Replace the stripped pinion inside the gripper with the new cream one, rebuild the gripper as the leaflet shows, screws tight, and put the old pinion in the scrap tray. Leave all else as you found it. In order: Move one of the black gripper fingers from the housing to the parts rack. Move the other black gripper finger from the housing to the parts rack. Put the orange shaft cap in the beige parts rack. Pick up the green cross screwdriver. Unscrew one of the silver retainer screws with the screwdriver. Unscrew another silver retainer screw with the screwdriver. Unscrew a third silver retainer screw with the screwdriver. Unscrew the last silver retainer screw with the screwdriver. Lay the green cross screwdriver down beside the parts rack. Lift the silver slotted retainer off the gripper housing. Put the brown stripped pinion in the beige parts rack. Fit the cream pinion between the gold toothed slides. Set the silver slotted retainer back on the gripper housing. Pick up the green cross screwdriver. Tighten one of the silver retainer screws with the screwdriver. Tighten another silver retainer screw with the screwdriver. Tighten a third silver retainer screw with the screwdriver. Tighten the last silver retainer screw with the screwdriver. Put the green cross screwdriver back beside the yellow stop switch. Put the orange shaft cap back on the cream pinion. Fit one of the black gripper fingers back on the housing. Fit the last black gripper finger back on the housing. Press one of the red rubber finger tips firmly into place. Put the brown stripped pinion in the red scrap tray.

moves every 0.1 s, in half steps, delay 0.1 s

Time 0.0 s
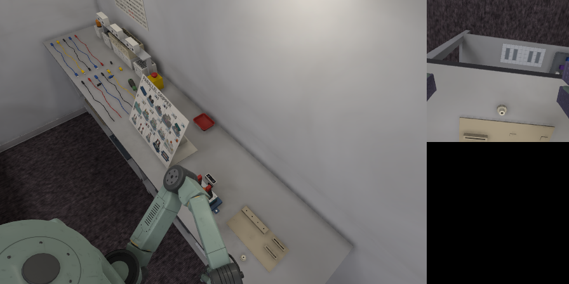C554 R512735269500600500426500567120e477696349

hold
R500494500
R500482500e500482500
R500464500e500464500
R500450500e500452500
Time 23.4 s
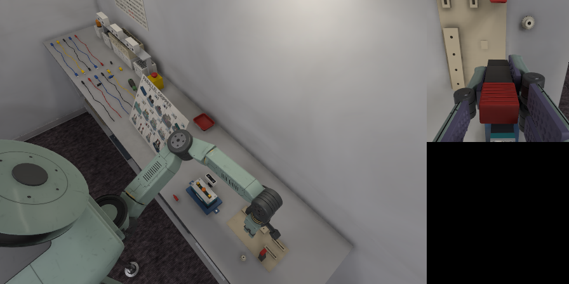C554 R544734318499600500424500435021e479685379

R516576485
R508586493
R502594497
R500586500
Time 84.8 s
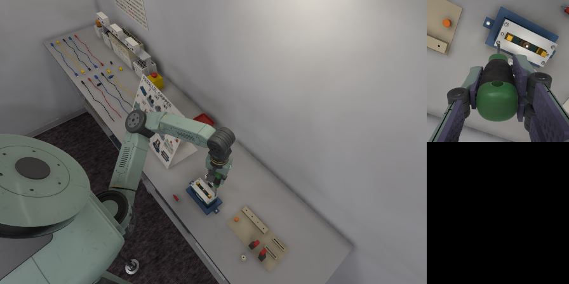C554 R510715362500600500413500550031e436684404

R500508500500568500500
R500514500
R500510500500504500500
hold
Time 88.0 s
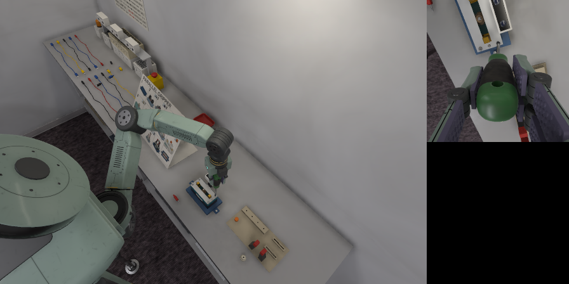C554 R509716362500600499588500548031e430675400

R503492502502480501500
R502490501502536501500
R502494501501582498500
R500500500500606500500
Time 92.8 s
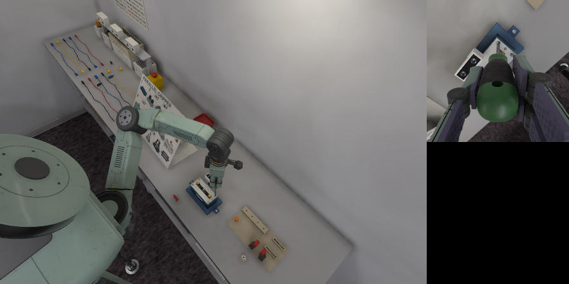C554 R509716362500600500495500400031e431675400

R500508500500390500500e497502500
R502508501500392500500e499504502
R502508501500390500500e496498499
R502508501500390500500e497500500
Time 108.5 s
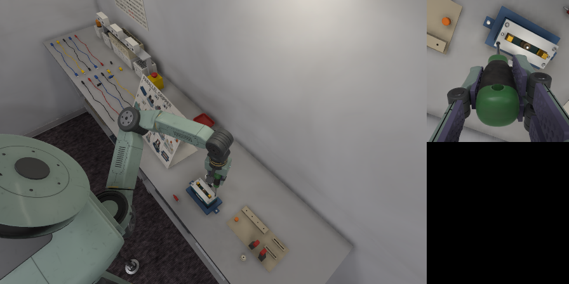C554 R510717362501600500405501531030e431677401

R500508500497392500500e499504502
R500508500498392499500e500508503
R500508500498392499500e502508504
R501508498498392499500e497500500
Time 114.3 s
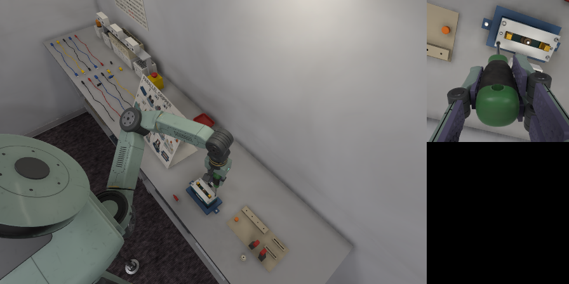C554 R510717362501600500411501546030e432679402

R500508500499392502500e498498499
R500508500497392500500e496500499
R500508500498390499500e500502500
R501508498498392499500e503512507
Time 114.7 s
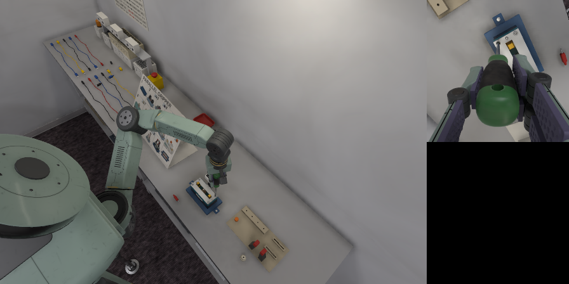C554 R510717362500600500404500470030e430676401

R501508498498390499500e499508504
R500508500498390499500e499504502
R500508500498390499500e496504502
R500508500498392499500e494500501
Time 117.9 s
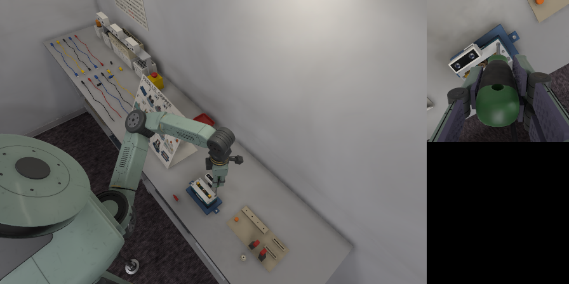C554 R510715362500600500502500400030e436684404

R500500500500610500500e497500500
R500500500500610500500e499502502
R500500500500610500500e497500500
R500498500500610500500e502502501
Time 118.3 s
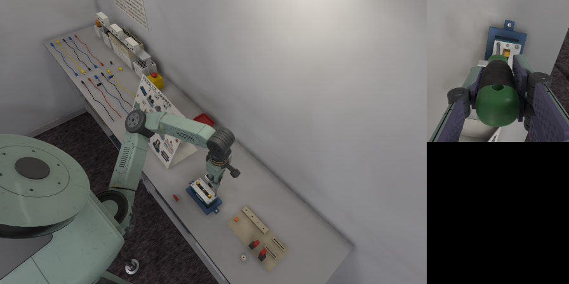C554 R510715362500600500430500429030e436684404

R500498500500608500500e500500500
R500500500500612500500e502504501
R500500500500612500500e500502500
R500500500500612500500e500500500
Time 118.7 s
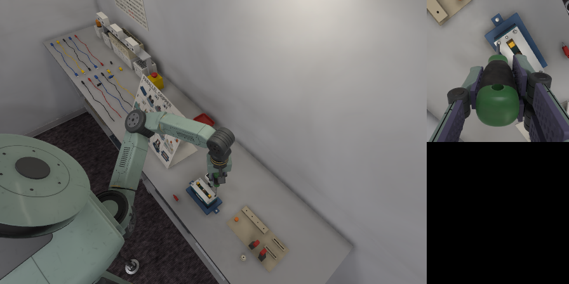C554 R510715362500600500400500500030e436684404

R500500500500612500500e498496499
R500502500500604500500e494492498
R500508500500566500500
R500512500
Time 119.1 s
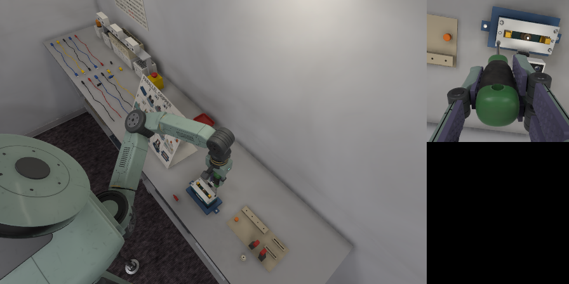C554 R510716362500600500430500571030e435684404

R500510500
hold
hold
R499506502500484500500
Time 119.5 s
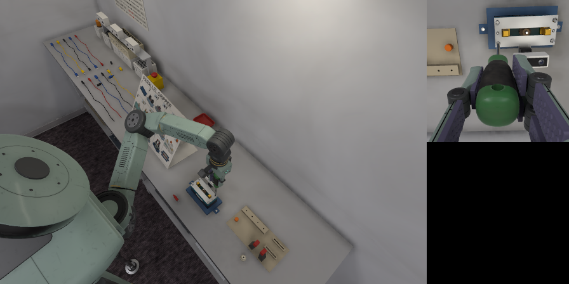C554 R510716362500600500438500578030e435684404

R497506500500464500500
R497506500500434500500e475468490
R497506500500408500500
R500506500499396502500e482468487
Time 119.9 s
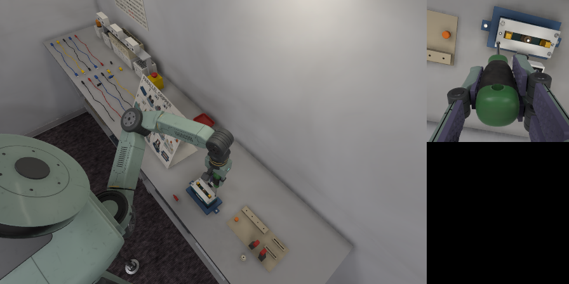C554 R510716362501600500415501553030e433681403

R500506500499394502500e491482491
R500506500499390502500e498498499
R500506500500390500500e502508504
R500506500500392500500e500504503
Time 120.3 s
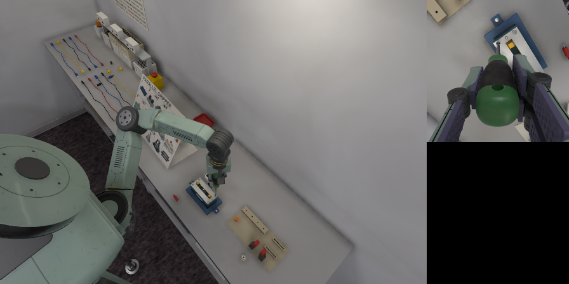C554 R510716362500600500402500481030e430676401

R500506500500388500500e500506503
R500506500500388500500e497500500
R500506500498390499500e497500500
R500506500498390499500e496502502
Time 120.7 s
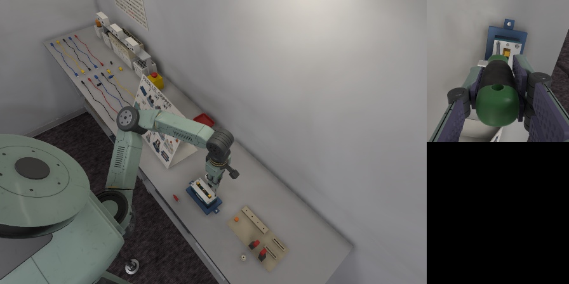C554 R510716362500600500443500418030e431676401

R500506500500390500500e499504502
R500506500500390500500e500506503
R500506500500390500500e499506504
R500506500500392500500e496498499
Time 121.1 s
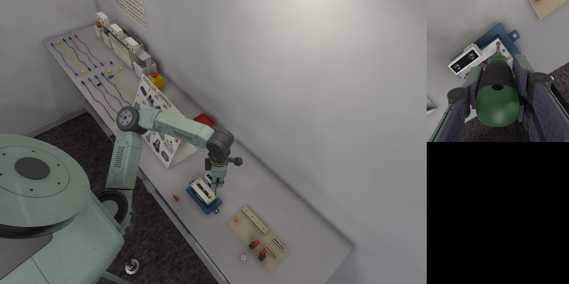C554 R509716362500600500517500401030e431676401

R502506501500392500500e497502500
R502506501500392500500e501510506
R502506501500390500500e498504503
R500506500501390498500e498504503
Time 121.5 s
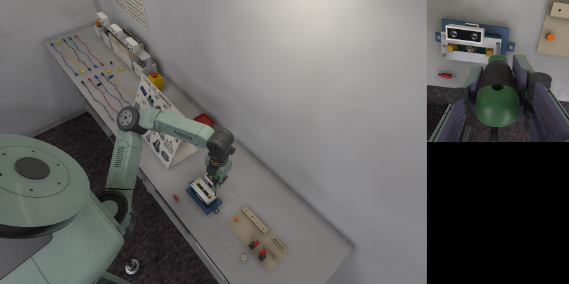C554 R509716362500600499580500441030e431676401

R500506500501390498500e496498499
R502506501500392500500e496498499
R502506501500392500500e500502500
R500506500502390501500e497496498
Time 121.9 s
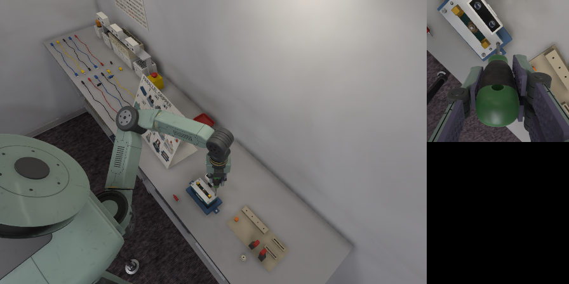C554 R510716362500600499599500514030e430676401

R500506500502398501500
R499506502500432500500
R499506502500472500500
hold
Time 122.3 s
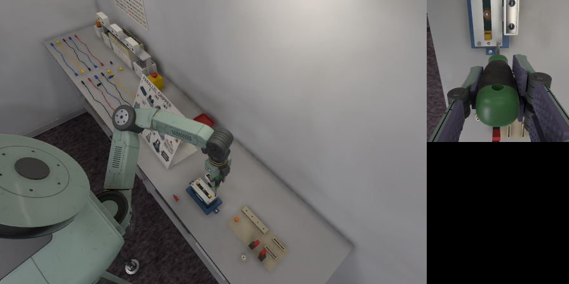C554 R509716362500600499576500565030e428672399

hold
R500506500502504501500
R500506500502510501500
R500496500
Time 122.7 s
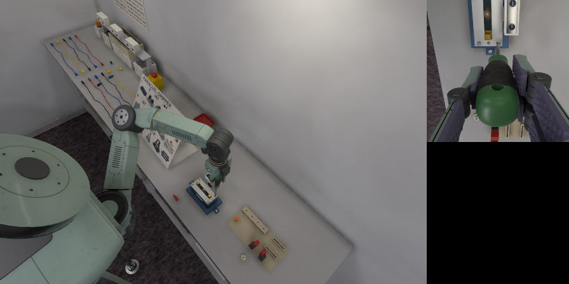C554 R510716362500600499577500564030e428672399

R499486502
R500484500500500500500
hold
hold
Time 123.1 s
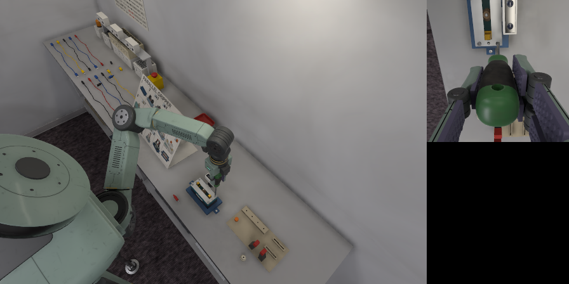C554 R509714362500600500578500562030e429671398

hold
R499492502
R495486504500502500500
R484486508500506500500e488508506
R471494516500512500500
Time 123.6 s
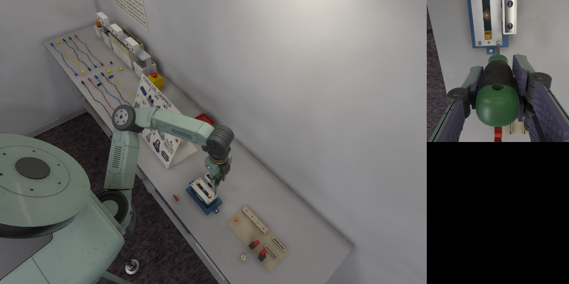C554 R509713362500600500579500562030e428671398

R453498525500518500500
R436500535500524500500
R424500542500530500500
R423500543500530500500e430546516
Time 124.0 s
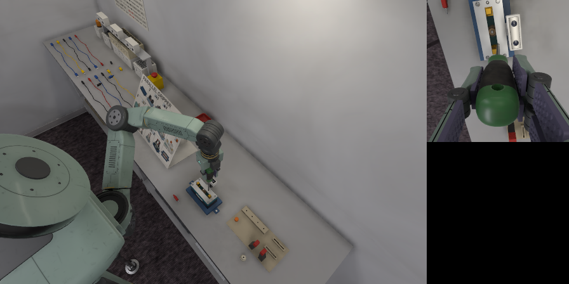C554 R500712368501600500586500551030e419676401

R431500539502528501500e439540511
R445500530500522503500e447518499
R465504519500514503500e458498490
R483506510e473490490
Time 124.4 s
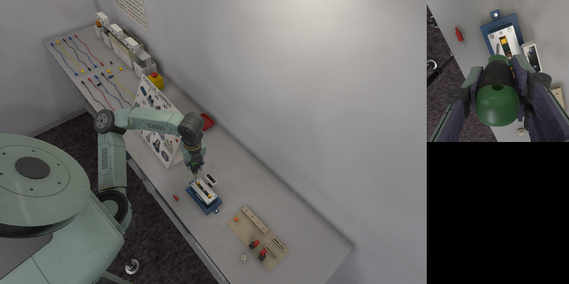C554 R486712375501600500594499534030e406683403

R495504504500502500500e487492494
R499502502500502500500
R500500500
hold
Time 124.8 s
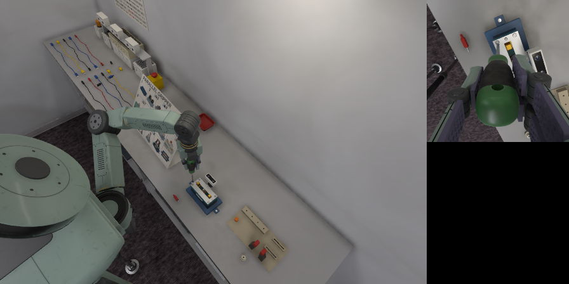C554 R484713377500600500595500531030e402682402

R501498498500506500500
R500500500500544500500e502506504
R500500500500584500500e504510505
R500500500500604500500e502508504
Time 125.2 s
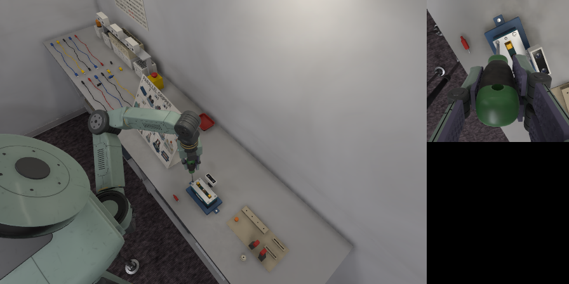C554 R484713377500600500598500519030e402682402

R500500500500610500500e500500500
R500500500500610500500e498496499
R500500500500608500500e502502501
R500500500500608500500e503504502
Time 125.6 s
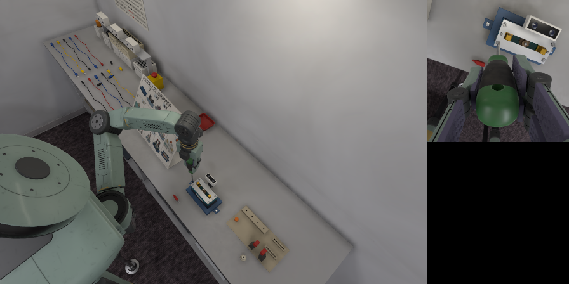C554 R484713377500600500583500444030e403683403

R500500500500608500500e500500500
R500498500500612500500e498498499
R500498500500610500500e502502501
R500500500500610500500e496498499
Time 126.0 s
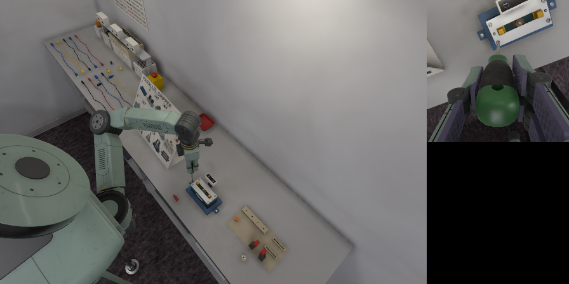C554 R484713377500600500520500402030e403683403

R500500500500610500500e495494497
R500500500500610500500e495494497
R500500500500610500500e497496498
R500500500500610500500e499502502
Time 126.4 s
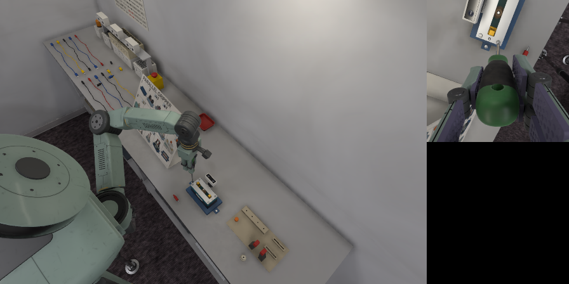C554 R484713377500600500444500417030e403683402

R500498500500612500500e500504503
R500498500500612500500e499502502
R500500500500610500500e498498499
R500500500500608500500e500500500
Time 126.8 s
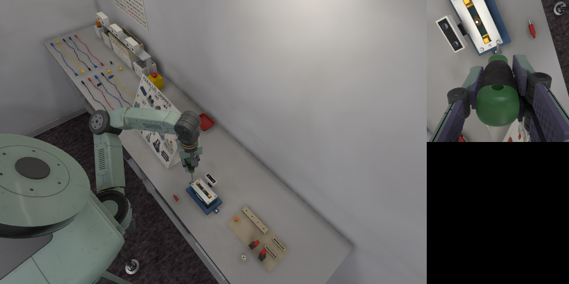C554 R484713377500600500402500483030e403683403

R500500500500612500500e502504501
R500500500500610500500e500500500
R500500500500612500500e500498500
R500498500500608500500e502502501
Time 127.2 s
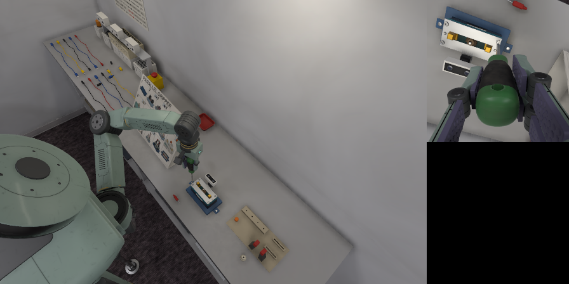C554 R484713377500600500419500558030e403683403

R500500500500608500500e503506502
R500500500500610500500e515526513
R500498500500604500500e520530517
R500500500500564500500
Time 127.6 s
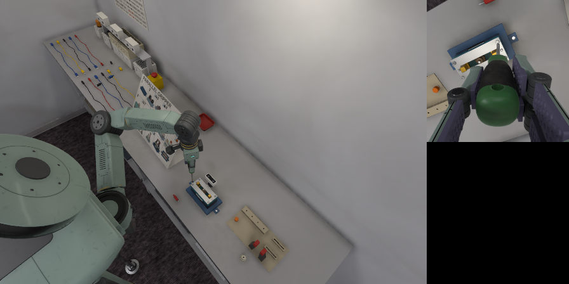C554 R484713377500600500484500599030e404686404

R500500500502526501500e502502501
hold
R500500500500500500500
hold
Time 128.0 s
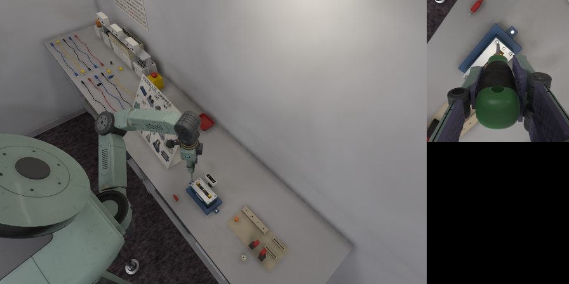C554 R484713377500600500514500599030e406688405

R501508498
R504516498
R504520498
R503516500
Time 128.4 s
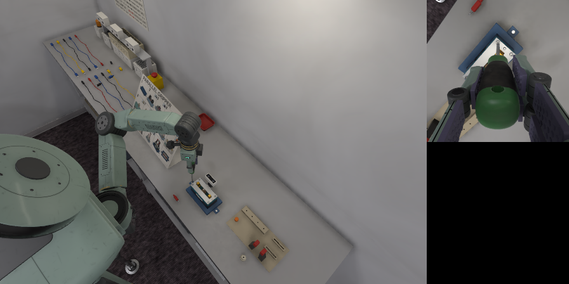C554 R484715377500600500513500599030e406689405

R500512500
R500510500
R500508500
hold
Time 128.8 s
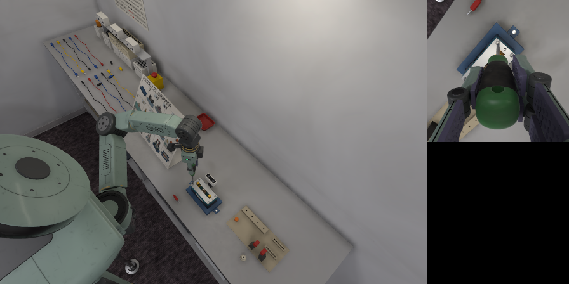C554 R484718377500600500513500599030e406690406

hold
R499504502500486500500
R496504502500464500500
R496504502500434500500e471464482
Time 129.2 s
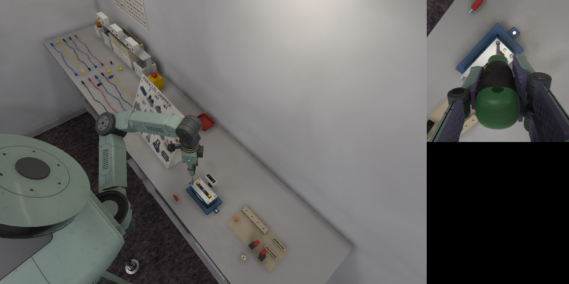C554 R484718377500600500506500600030e405690406

R497504500500406500500
R499504502500392503500
R500504500500390503500
R500504500499388502500e486460475
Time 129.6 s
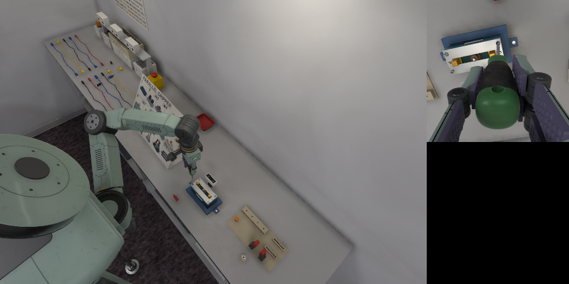C554 R484718377501600500444501583030e400681401

R498502499499388502500e494486491
R500502500499388502500e502502501
R500502500499388502500e500500500
R500502500500390500500e498498499
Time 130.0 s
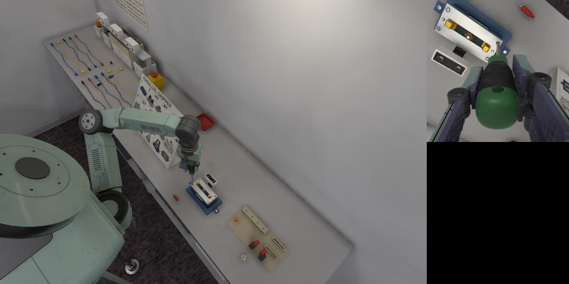C554 R484718377500600500401500516030e398676398

R500502500498390499500e499504502
R500502500498388499500e500506503
R501502498498390499500e503512507
R501502498498390499500e501508506
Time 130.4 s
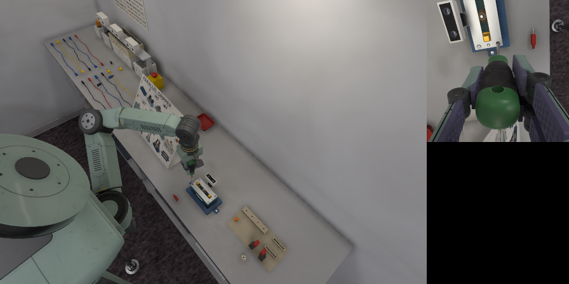C554 R484718377500600500420500441030e398676398

R501502498498390499500e499504502
R503502500498390499500e499504502
R503502500500390497500e499506502
R502502501501388498500e497502500
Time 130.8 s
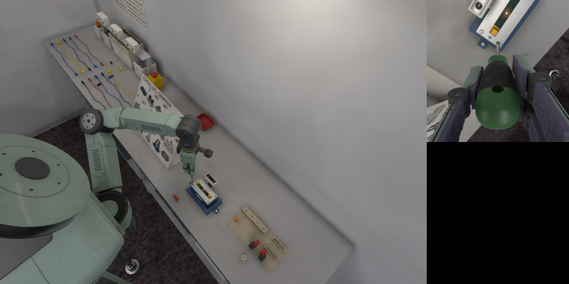C554 R484718377499600500486500401030e398676398

R500502500501390498500e496500499
R502502501501390498500e497504500
R502502501501388498500e499504502
R502502501501388498500e497500498
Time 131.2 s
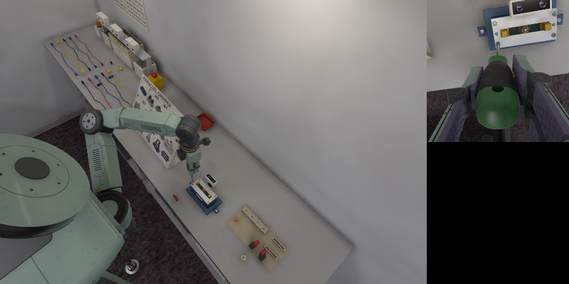C554 R484718377500600499561500421030e398676398

R502502501501388498500e495496497
R500502500501388498500e498500499
R502502501500392500500e499502502
R502502501500390500500e498498499
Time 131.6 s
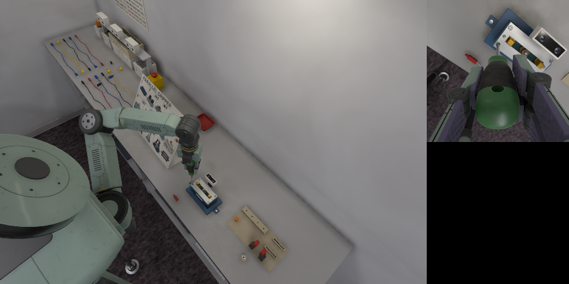C554 R484718377500600499599500488030e398676398

R502502501502388501500e497496498
R500502500503390500500e496494495
R500502500503398500500e493488490
R502494501501432498500
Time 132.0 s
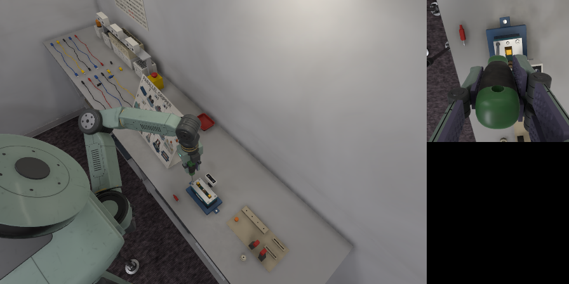C554 R484718377500600499578501563030e398675397

R503488502501482498500
R503486502501540498500
R500494500500584500500
R500500500500606500500e524548532
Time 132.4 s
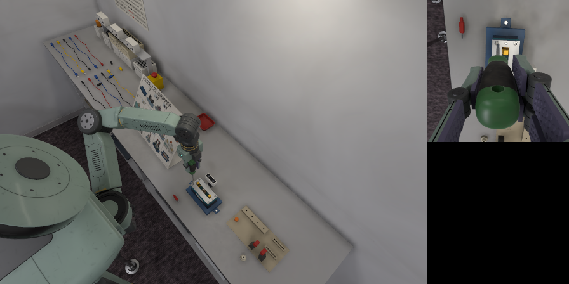C554 R484716377501600500579500562030e398675397

R500500500502608501500
R500500500502608501500e517528517
R500500500500610500500e505510506
R500500500500610500500e502502501
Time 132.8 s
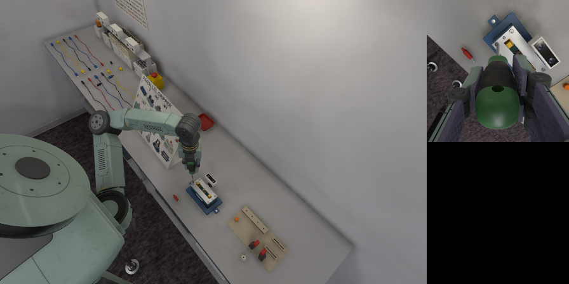C554 R484716377500600500599500488030e402684403

R500498500500608500500e502502501
R500500500500608500500e498498499
R500500500500610500500e497496498
R500500500500610500500e497500500
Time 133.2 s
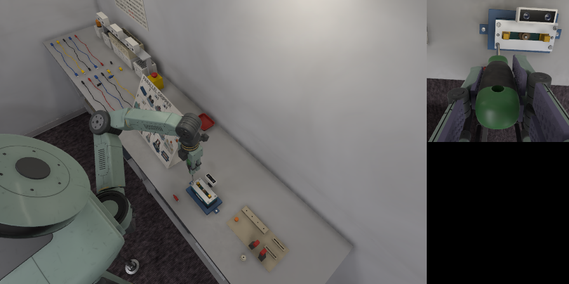C554 R484716377500600500562500421030e403684403

R500500500500612500500e500504503
R500500500500610500500e502506504
R500500500500612500500e502508504
R500498500500608500500e500504503
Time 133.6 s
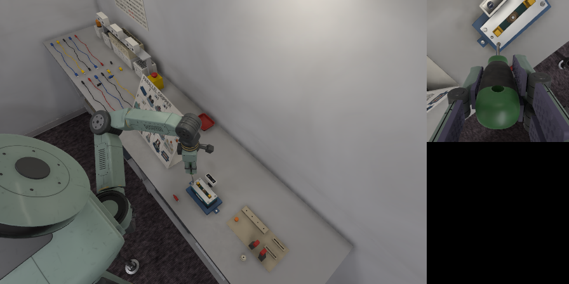C554 R484716377500600500487500401030e403684403

R500498500498610499500e498498499
R500500500498612499500e497496498
R500500500500610500500e498498499
R500500500500610500500e502502501
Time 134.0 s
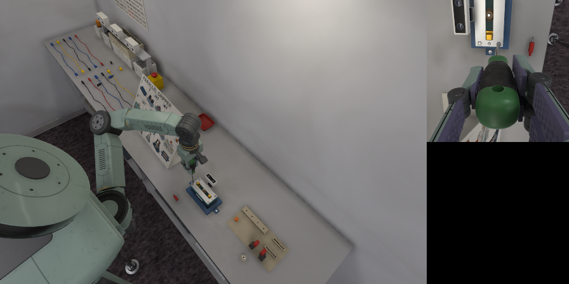C554 R484716377500600499420500440030e403685403

R500500500500610500500e498498499
R500500500500612500500e497496498
R500498500501612498500e498498499
R500498500500610500500e502502501
